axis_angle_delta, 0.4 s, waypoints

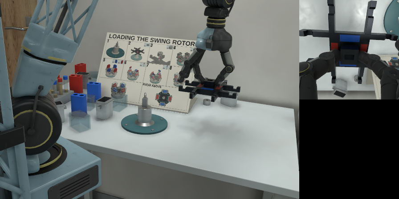R 668 -109 186, 0 0 -100, -32 95 0, 29, tips 0 -27 176, 30 95 176, 0 25 178, -30 95 176. Base. Camera -278 -663 514, 70 61 -36, 67 -74 3

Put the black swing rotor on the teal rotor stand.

position: -10.0 12.9 0.0; rotation: 0.08 0.06 1.00 2.8; gripper: 1.4; thumb: 0.0 1.0 -0.4; index: 0.0 0.1 0.0; middle: 0.0 -1.6 -0.5; ring: 0.0 0.1 0.0
